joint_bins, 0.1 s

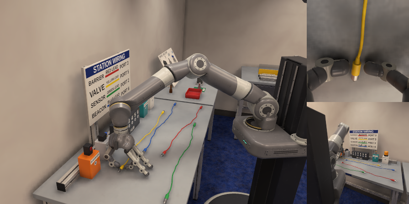R joints 10 56 33 68 -44 73 -158, 742 129 6, 0 11 -99, -94 35 4, 20, tips 0 -24 157, 30 120 161, 0 19 159, -30 120 161. Torso joints 695. Base. Camera 694 1021 699, -9 -92 -39, -100 10 1

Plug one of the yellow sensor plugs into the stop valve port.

128 128 128 128 128 127 128 37 128 128 128 128 129 127 128 128 128 128 129 127 128 128 128 128
